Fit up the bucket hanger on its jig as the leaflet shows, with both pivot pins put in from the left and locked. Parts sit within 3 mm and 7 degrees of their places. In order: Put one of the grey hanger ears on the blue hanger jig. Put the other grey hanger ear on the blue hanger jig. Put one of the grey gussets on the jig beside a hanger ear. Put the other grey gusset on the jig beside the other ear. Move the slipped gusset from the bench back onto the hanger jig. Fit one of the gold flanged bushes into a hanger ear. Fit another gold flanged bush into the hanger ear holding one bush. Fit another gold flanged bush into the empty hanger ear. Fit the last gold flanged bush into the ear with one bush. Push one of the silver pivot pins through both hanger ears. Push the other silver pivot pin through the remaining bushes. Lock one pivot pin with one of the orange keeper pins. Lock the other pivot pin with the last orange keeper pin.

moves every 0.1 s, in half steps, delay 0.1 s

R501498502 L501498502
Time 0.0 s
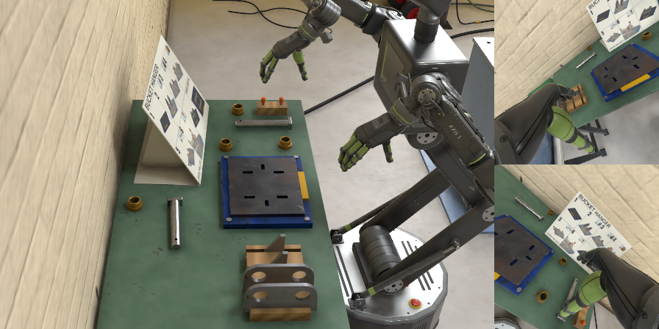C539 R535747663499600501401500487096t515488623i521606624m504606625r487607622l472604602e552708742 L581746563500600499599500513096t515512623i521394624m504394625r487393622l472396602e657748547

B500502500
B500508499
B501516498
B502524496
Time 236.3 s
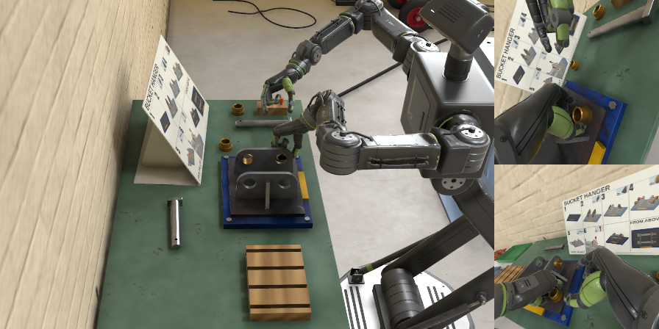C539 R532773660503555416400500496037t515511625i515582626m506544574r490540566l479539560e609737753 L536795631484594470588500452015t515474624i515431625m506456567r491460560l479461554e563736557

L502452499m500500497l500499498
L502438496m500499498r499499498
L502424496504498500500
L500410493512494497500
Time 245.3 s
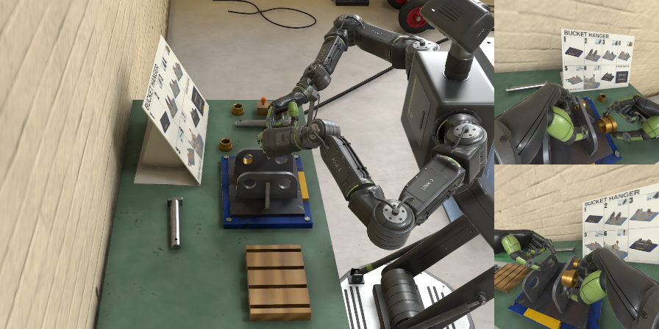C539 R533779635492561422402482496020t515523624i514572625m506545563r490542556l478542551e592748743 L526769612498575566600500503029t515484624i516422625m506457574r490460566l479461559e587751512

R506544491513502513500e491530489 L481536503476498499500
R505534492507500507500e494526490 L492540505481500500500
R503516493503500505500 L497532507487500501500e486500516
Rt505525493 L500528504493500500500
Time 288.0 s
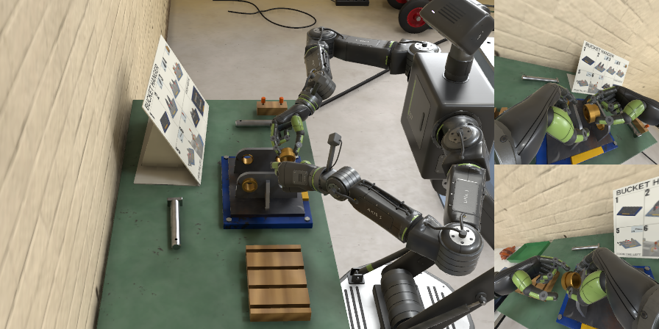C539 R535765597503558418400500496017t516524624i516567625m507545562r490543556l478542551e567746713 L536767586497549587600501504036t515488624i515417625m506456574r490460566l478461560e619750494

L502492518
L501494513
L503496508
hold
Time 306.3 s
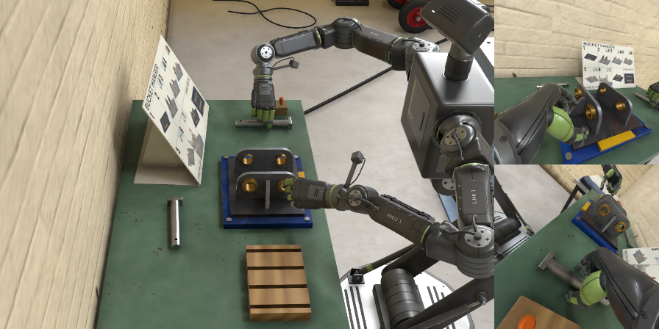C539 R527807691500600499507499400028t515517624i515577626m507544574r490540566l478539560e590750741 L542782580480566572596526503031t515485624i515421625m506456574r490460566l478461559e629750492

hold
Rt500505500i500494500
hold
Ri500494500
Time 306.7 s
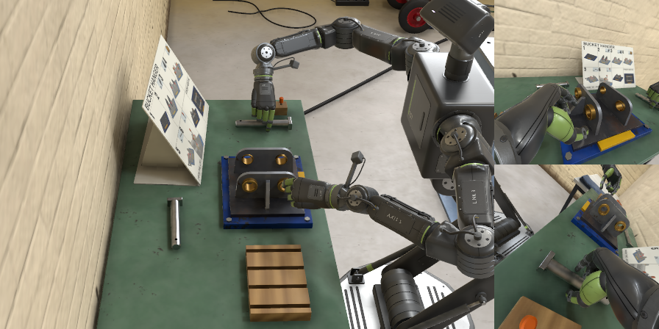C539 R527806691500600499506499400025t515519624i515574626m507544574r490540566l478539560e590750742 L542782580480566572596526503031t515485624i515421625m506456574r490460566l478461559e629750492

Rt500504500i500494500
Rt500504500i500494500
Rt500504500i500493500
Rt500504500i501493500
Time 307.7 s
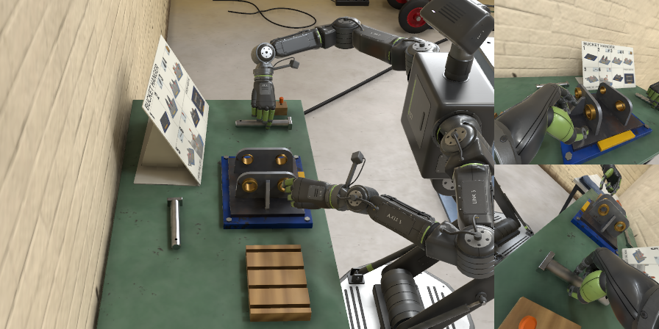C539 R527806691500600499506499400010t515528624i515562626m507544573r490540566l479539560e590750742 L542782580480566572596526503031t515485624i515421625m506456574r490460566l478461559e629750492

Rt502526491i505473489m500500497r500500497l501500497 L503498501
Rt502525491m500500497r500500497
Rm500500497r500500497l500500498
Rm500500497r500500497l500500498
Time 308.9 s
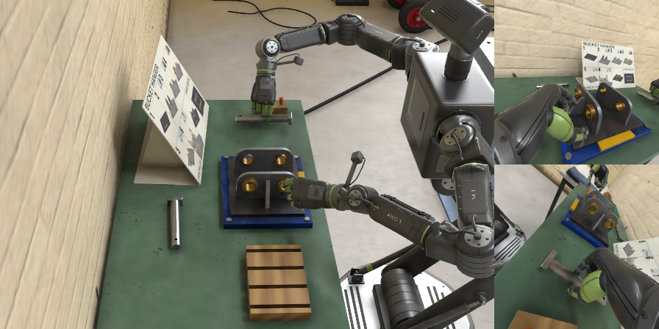C539 R527800689500600499490499401009t515528624i515561626m507545563r490541557l478541552e594747744 L542782580480566572596526503031t515485624i515421625m506456574r490460566l478461559e629750491

R499492487498536501500r500502499
R500492488501536502500
R501494487501536502500
R501494487500536500500
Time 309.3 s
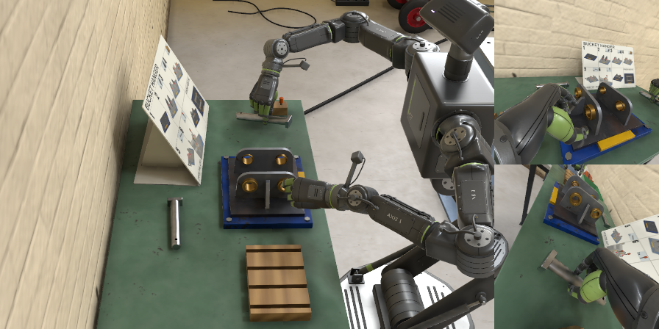C539 R526800687499600500463499407010t515528624i515561626m507545563r490543556l478541551e598746747 L542782580480566572596526503031t515485624i515421625m506456574r490460566l478461559e629750492

R500494488500536500500e509488506
R500494488500536500500e505484504
R501496487500536500500
R500494486498536501500
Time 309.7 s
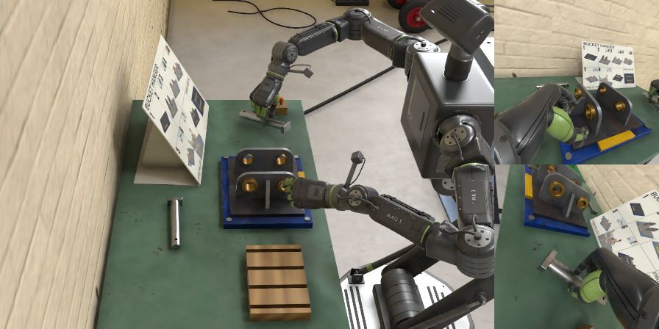C539 R526800684499600500439500421010t515528624i515561626m507545563r490543556l478541551e600744748 L542782580480566572596526503031t515485624i515421625m506456574r490460566l478461559e629750491

R501494487500534500500
R501494487501536502500
R500496486500536500500
R500496486500536500500
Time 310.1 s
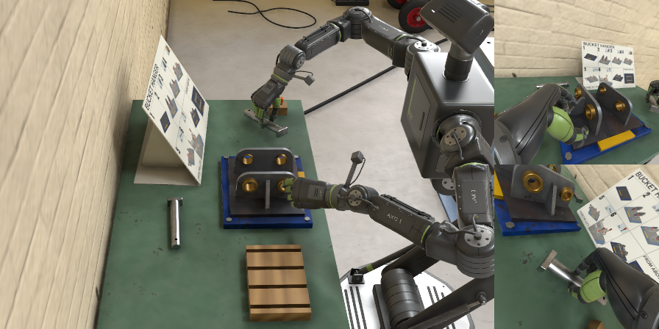C539 R526801682499600500420499440010t515528624i515561626m507545563r490543556l478541551e600744748 L542782580480566572596526503031t515485624i515421625m506456574r490460566l478461559e629750492

R500494488500536500500
R501494487500536500500
R501496487500536500500
R500496486500536500500
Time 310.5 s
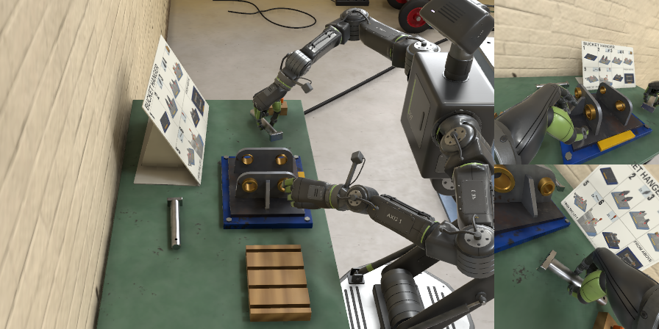C539 R525801679499600500407499464010t515528624i515561626m507545563r490543556l478541551e597745747 L542782580480566572596526503031t515485624i515421625m506456574r490460566l478461559e629750492

R499494487500536500500
R500494488501536502500e470498479
R500494488501536502500
R501494487500536500500
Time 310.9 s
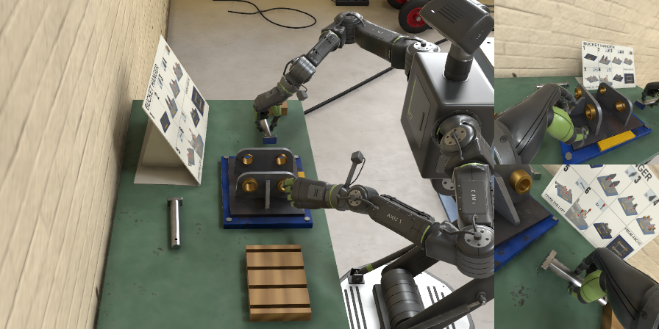C539 R525801676499600500400499491010t515528624i515561626m507545563r490543556l478541551e591746743 L542782580480566572596526504031t515485624i515421625m506456574r490460566l478461559e629750491

R501494487500536500500
R501498490500530500500
R500496493500522500500
R502494496500512500500
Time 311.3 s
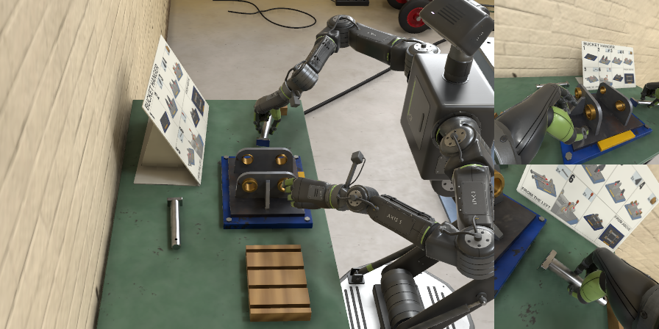C539 R524802674498600500401498516010t515528624i515561626m507545563r490543556l478541551e585747738 L542782579480566572596526503031t515485624i515421625m506456574r490460566l478461559e629750491

hold
R503494501502500499500
hold
hold
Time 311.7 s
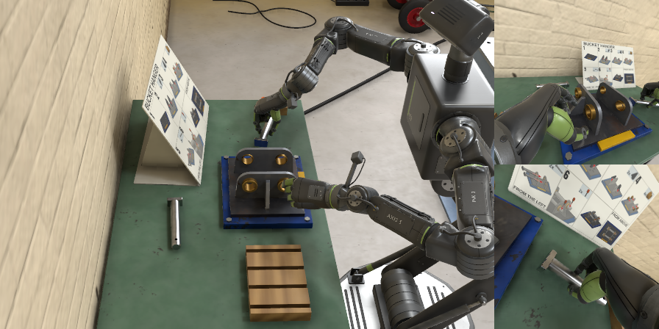C539 R524802673499600501402499522010t515528624i515561626m507545563r490543556l478541551e584747736 L542782580480566572596526503031t515485624i515421625m506456574r490460566l478461559e629750491

hold
R503496501
R503498501
R503500501
R503502501
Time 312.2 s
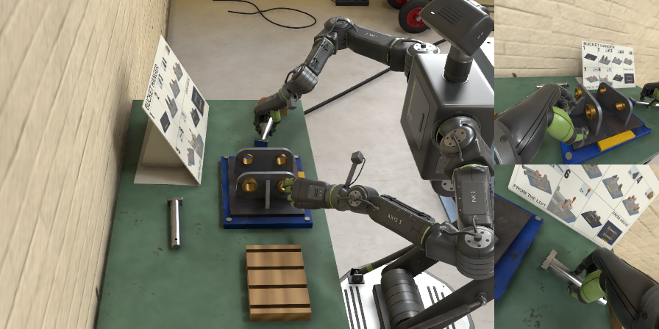C539 R524802673499600501402499522010t515528624i515561626m507545563r490543556l478541551e584748736 L542782580480566572596526503031t515485624i515421625m506456574r490460566l478461559e629750491

R503504501
R503504501
R500504500
R500504500
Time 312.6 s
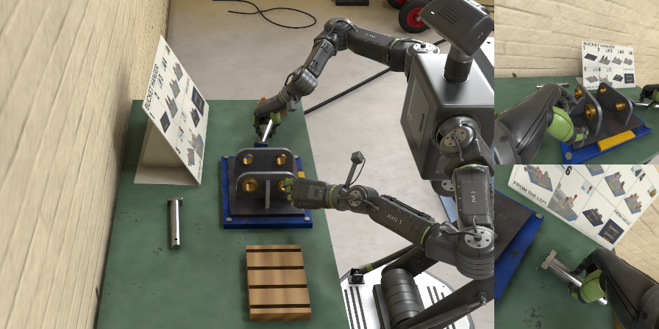C539 R524804673499600501402499522010t515528624i515561626m507545563r490543556l478541551e584749736 L542782580480566572596526503031t515485624i515421625m506456574r490460566l478461559e629750491

R503502501
R503502501
R503504501
R503504501
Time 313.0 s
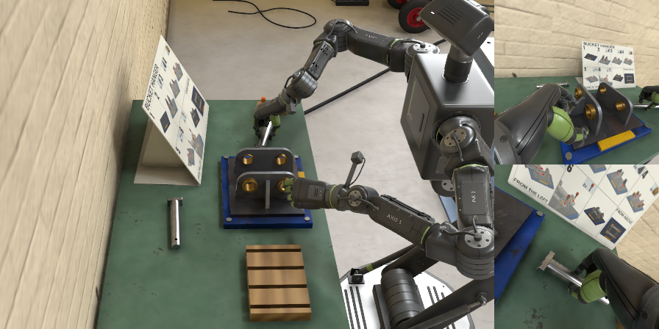C539 R524806673499600501402499522010t515528624i515561626m507545563r490543556l478541551e584750736 L542782580480566572596526503031t515485624i515421625m506456574r490460566l478461559e629750491

R503494501
hold
hold
hold
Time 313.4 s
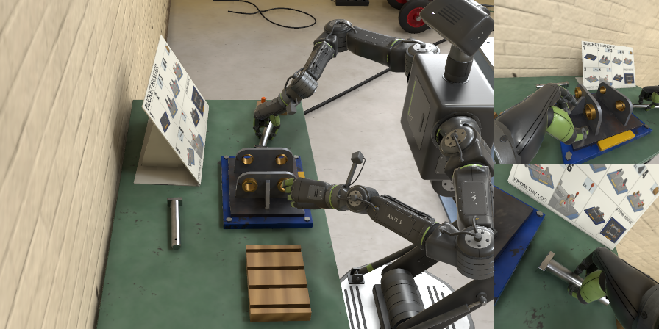C539 R524806673499600501402499522010t515528624i515561626m507545563r490543556l478541551e584750736 L542782580480566572596526503031t515485624i515421625m506456574r490460566l478461559e629750491

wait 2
R502498499t502520494i503480493
Rt501507498i501493498
Rt500499500i500501500
Rt500497500i500503500
Rt500495500i500505500
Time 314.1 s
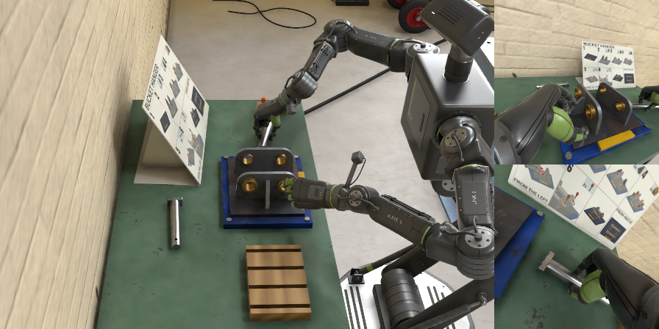C539 R524806673499600501402498522012t515527624i515562626m507545563r490543556l478541551e583750736 L542782579479566572596526503031t515485624i515421625m506456574r490460566l478461559e629750491

Rt501489500i500514499m500498503r500498504l500499502
Rt500492500m500499504r500499503l501498505
Rt500497500i500507500m499499508r500498507l500499504
Rm499499507r500499504
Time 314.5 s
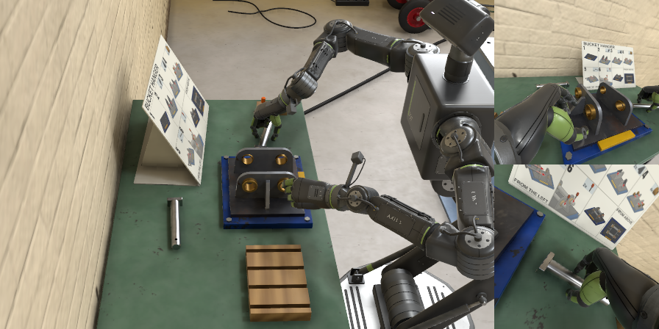C539 R524806673499600501402499522026t515518624i515574625m507544565r490542559l478540553e583750736 L542782579480566572596526503031t515485624i515421625m506456574r490460566l478461559e629750491

Rt500502500i500499500m499500506r500500504l500500502
Ri500499500m500500504r500500502
Rr500500502
Rr500500502l500500502
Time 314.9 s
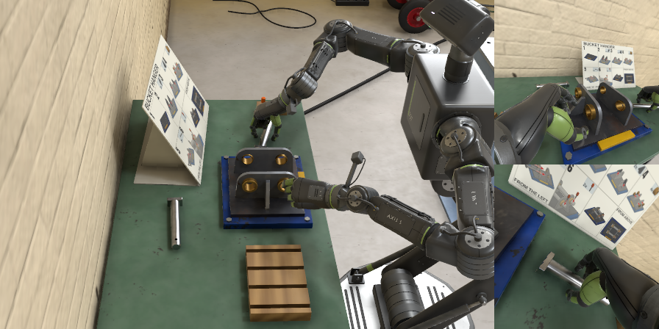C539 R524806673499600501402499522025t515519624i515575626m506543574r490541564l478540557e583750736 L542782579480566572596526503031t515485624i515421625m506456574r490460566l478461559e629750491

Rr500500502
Rr500499501
R501496502t500494500i500505500r500499501l501500501 L502494503t499499500i500501500
R501482502t500489500i500510500 L498474516497500499500t500493499i501507499m500500499r500500499
R502462503 L494452532496502498500t500499500i500501500m500501500r499500500
R506446510498500501500 L491438553493504497500t501491499i501509499m500500499r500500499l501500499
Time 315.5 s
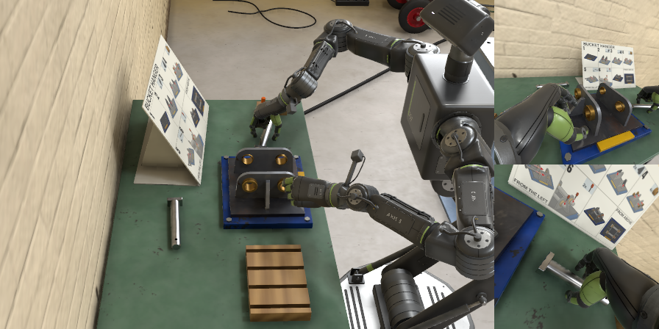C539 R524805673499600501402499522032t515514625i515580626m506543574r490540566l479540559e583749736 L542780581480567572597526503028t515483624i515423625m506456574r490460566l478461559e628751492

R512436523496498500500i500502500 L489436571491506494500t500502501i500498501m500500501r500500501l501500500
R525440550490494499500 L485452588488506493500
R536448579484492501500 L483472599488506493500e380524558
R545454592482492502500 L483486606488506493500e380516572
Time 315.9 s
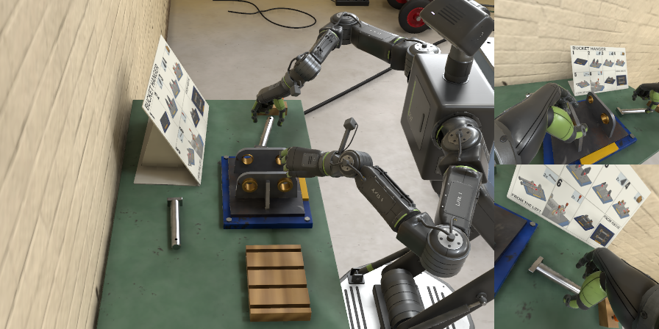C539 R527793678499600497402499520041t515508624i515585626m506543574r490540566l479540559e590745742 L539768595486572568598522498025t515481624i515425626m506456574r490460566l479461559e610755498

R545456592482490502500 L483492606488506493500e389508579
R545456588484490501500 L482496605490506495500e398502589
R545456588484490501500 L481498603490506495500
R545456588484490501500 L481498600488506493500
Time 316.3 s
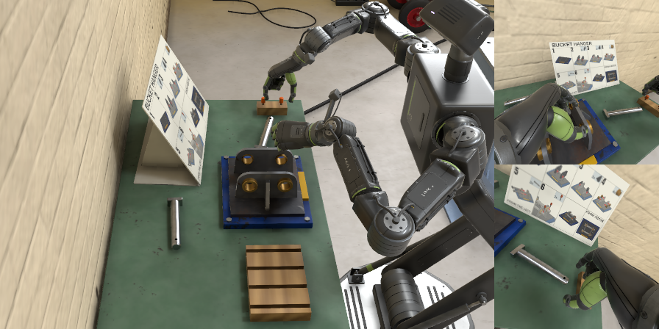C539 R536784698498599484401500513041t515508624i515585626m506543574r490540566l479540559e617741755 L535767618493578562598516491028t515483625i515424626m506456575r490460566l479461559e586757515

R543456589482492502500 L481496600487506494500
R543456589482492502500 L482496602488508496500e440474603
R545456588484490501500 L482498602490506495500
R545456585484490501500e560506497 L482508597490506492500
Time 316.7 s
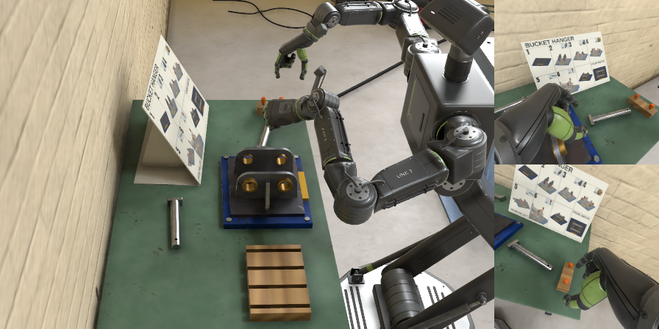C539 R546774717499596471400500506041t515508624i515585626m506543574r490540566l479540559e641740758 L531767641500584555598510484028t515483625i515424626m506456575r490460566l479461559e570753538

R543458582484490501500e544510495 L484522593491506494500
R538464571486490500500e527508494 L485544581492504495500
R529470553490492499500e517506496 L487568565493504497500
R517484527494496499500 L490584547494502499500
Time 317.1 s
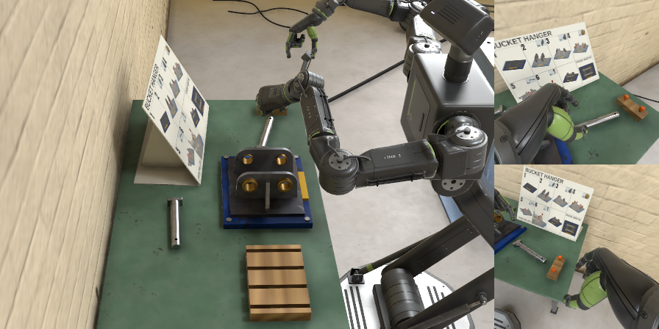C539 R555766735500591459400500499041t515508624i515585626m506543574r490540566l479540559e651742757 L528772662507588548598503480028t515483625i515424626m506456575r490460566l479461559e563752559

R506494506 L493592533497502499500
L496582524499502498500
L498562516
L500532507500500500500
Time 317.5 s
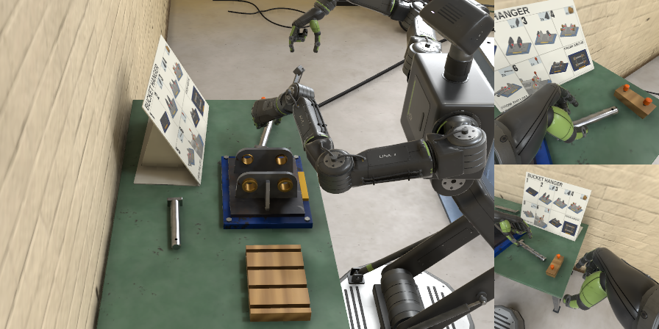C539 R557764739502590457400500497041t515508624i515585626m506543574r490540566l479540559e652742757 L526791671510589544597500477028t515483625i515424626m506456575r490460566l479461559e564760568

hold
hold
hold
hold
hold
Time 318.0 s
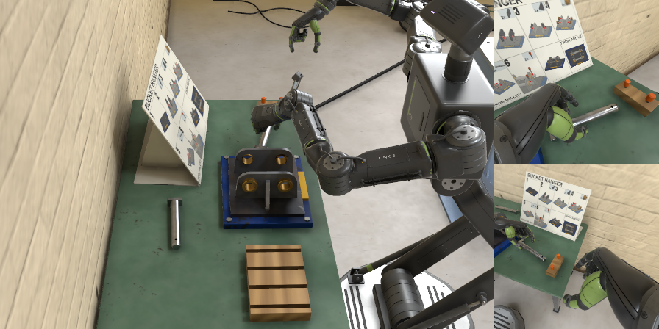C539 R557764739502590457400500497041t515508624i515585626m506543574r490540566l479540559e652742757 L525796672510589544597500477028t515483625i515424626m506456575r490460566l479461559e565762570

hold
L502496496
Le498494501
hold
L501498497
hold
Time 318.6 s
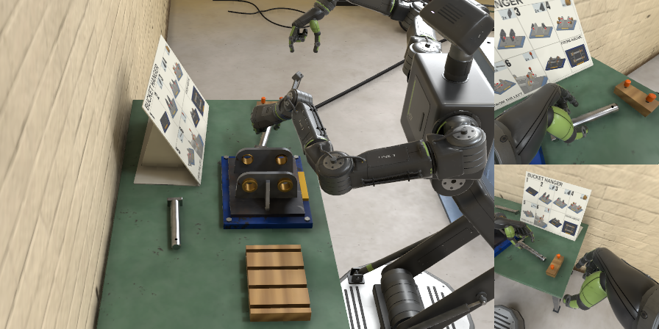C539 R557764739502590457400500497041t515508624i515585626m506543574r490540566l479540559e652742757 L525795672510589544597500477028t515483625i515424626m506456575r490460566l479461559e565762569

L502500499
L501506502
L500514504
L502524503
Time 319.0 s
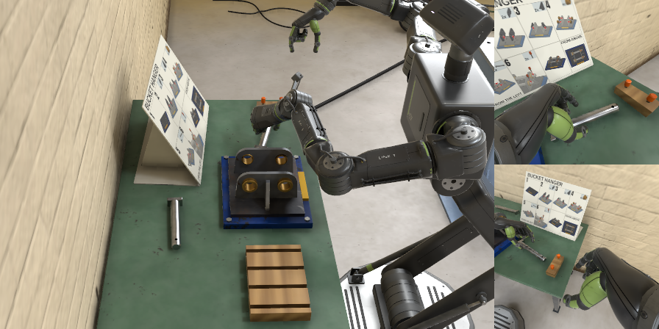C539 R557764739502590457400500497041t515508624i515585626m506543574r490540566l479540559e652742757 L525796672510589544597500477028t515483625i515424626m506456575r490460566l479461559e565762570

L501532502
L500534500
L502532499
L503522498
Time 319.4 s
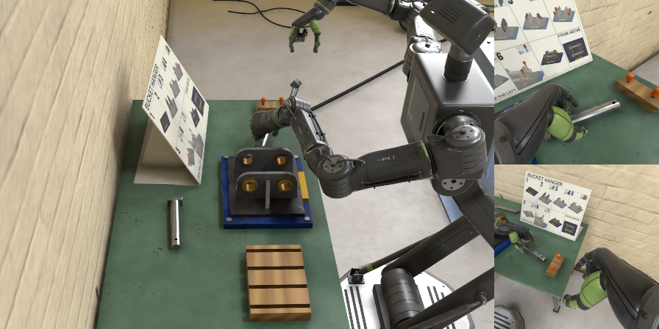C539 R557764739502590457400500497041t515508624i515585626m506543574r490540566l479540559e652742757 L525803673510589544597500477028t515483625i515424626m506456575r490460566l479461559e566766571

L503514498
hold
hold
hold
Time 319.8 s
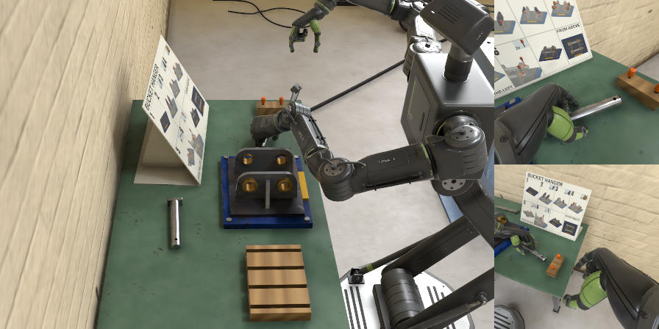C539 R557764738502590457400500497041t515508624i515585626m506543574r490540566l479540559e652742757 L525806673510589545597500477028t516483625i516424626m506456575r490460566l479461559e567768571

Lt499494500i499506500
hold
hold
Lt500495499i500508499
Lt499495500
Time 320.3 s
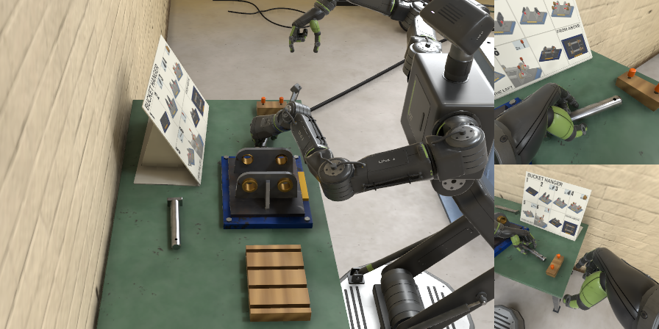C539 R557764739502590457400500497041t515508624i515585626m506543574r490540566l479540559e652742757 L525806673510589545597501477021t515478625i515427626m506456575r490460566l479461559e567768571

L502504496i500507500
Lt499496500i500505500
Lt499495500i500505500
Lt499495500i500507500
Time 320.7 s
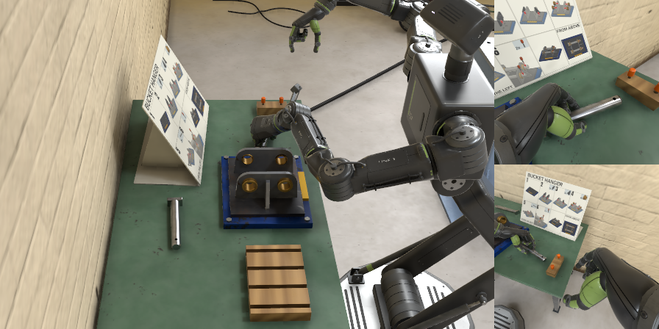C539 R557764739502590457400500497041t515508624i515585626m506543574r490540566l479540559e652742757 L525806673510589545597500477014t516474625i515433626m506456575r490460566l479461559e567768571

Lt499494500i500506500
Lt500494498i501507498m500500499r500500499
Lt501484495i503515494m500500497r500500497l500500498
Lt502475491i504524490
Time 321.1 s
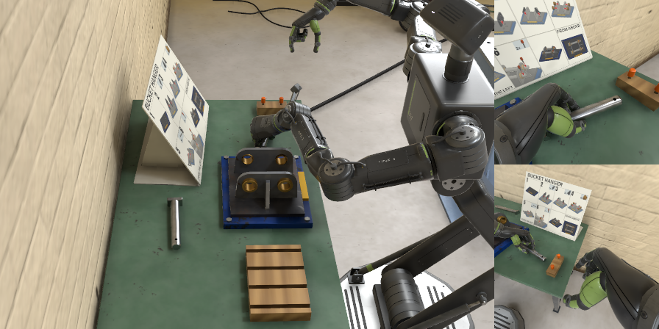C539 R557764739502590457400500497041t515508624i515585626m506543574r490540566l479540559e652742757 L525806673510589545597501477010t516472625i515437626m506456574r490460566l479461559e567768571

Lt501474491i504525490m500500497r500500497l500500497
Lt501474491i504525490m500500497r500500497
Lm500500497r500500497l501499498
Lm500500497r500500497l501499498
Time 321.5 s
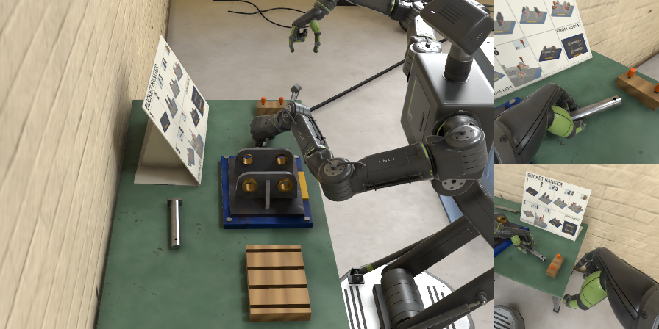C539 R557764739502590457400500497041t515508624i515585626m506543574r490540566l479540559e652742757 L525806673510589545597500477009t516471624i515438625m507456570r490460561l479460556e567768571

hold
Lm500500497r500500497l500500498
L501496497e497490502
L501484497m500500497r500499498l500500498
R497498485501496502500 L501460497t501478492i504522491m500500497l500499498
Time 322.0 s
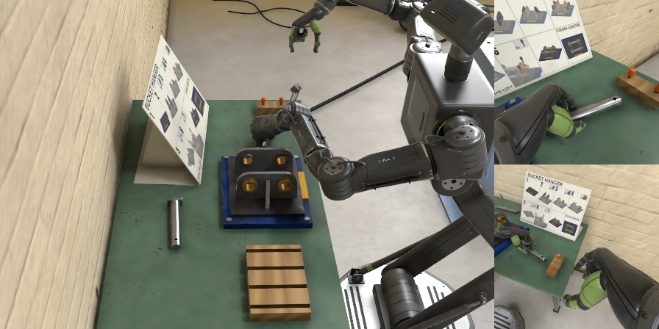C539 R557764739502590457400500497041t515508624i515585626m506543574r490540566l479540559e652742757 L525806673510589544597500477009t516471624i515437625m507456566r490460558l479460553e566767571

R490500462502488503500 L502430499t502476491i504524490r500499499
R482500438506478506500 L502408499501500502500t505475491i504525490m500499498r499499499
R472502420507472507500 L502392496501498502500
R468504409507468507500 L500390486500496500500r499499499e487440499
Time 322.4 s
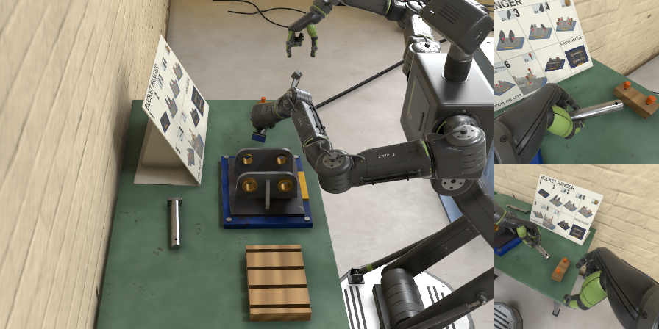C539 R553765729504592460401498485041t515508624i515585626m506543574r490540566l479540559e648741758 L525792673510589544598500478009t513471624i517438625m507455563r490459557l479459551e565761571

R467504407507466507500 L498398468500496500500e489442483
R467502407505468508500 L494422439500494500500t507474490r500498499e495460458
R467504405505468508500 L495448415500494500500e501480435
R468504406506466510500 L492472398500494500500e509498418
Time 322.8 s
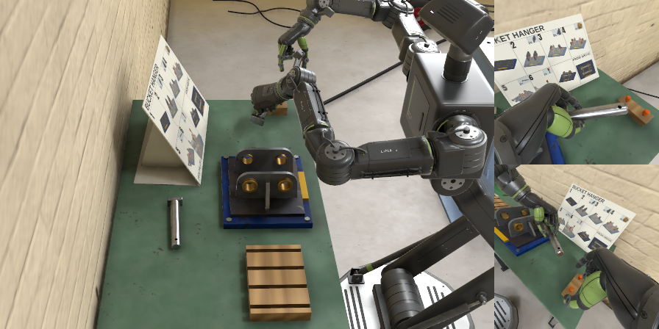C539 R545766710508594466408494461041t515508624i515585626m506543574r490540566l479540559e635740758 L524774664508589544598500482009t513470624i519438626m507455563r490457556l478459551e563751566

R468504406508466509500 L491488394502496499500e514500415
R468504409507468507500 L492494396502496499500t508475491i501525489
R468504409505468508500 L492494396500494500500
R468502409505468508500e417492470 L492494396500494500500
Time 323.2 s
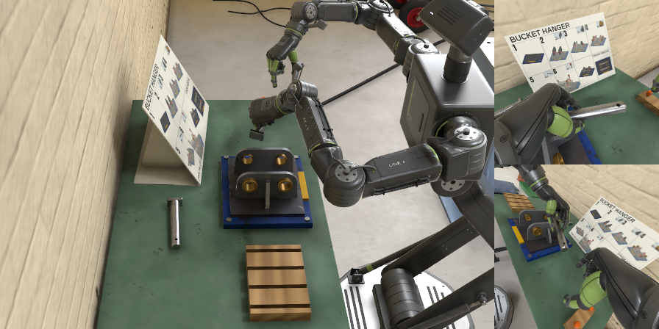C539 R538768690510596474422492438041t515508624i515585626m506543574r490540566l479540559e617739755 L521772641506589545599500486009t514471624i515438625m507455563r490457556l478459551e566751546

R469504408505468508500e414490463 L493494397500496500500t505474490i504524490
R469504408506468510500e414492455 L492494396500496500500
R469506408508468509500e414498448 L491494394500494500500
R469504408507468507500e417498442 L492494396500494500500
